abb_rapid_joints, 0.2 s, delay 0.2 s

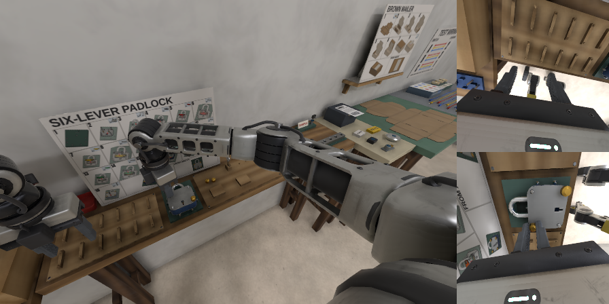R joints 71 8 -78 70 -111 92 -45, 494 -6 57, 0 0 -100, -97 -24 0, 14. L joints 100 49 -114 110 -89 73 -117, 412 207 92, 0 0 -100, 6 -100 0, 61. Torso joints 405. Base. Camera 117 -36 489, 70 -32 -64, -42 -91 0
T_ROB_R: MoveAbsJ [70.6,7.9,-77.9,69.7,-111.2,91.9,-44.7], vmax, fine, tool0;
T_ROB_R: g_MoveTo 13.6;
T_ROB_L: MoveAbsJ [100.1,49.0,-114.0,110.4,-89.4,72.5,-116.6], vmax, fine, tool0;
T_ROB_L: g_MoveTo 61.4;
Set_torso [405.4];
Set_base [0.0,0.0,0.0];

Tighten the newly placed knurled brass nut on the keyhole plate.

T_ROB_R: MoveAbsJ [67.9,7.5,-73.6,70.0,-114.9,94.0,5.8], vmax, fine, tool0;
T_ROB_R: g_MoveTo 27.6;
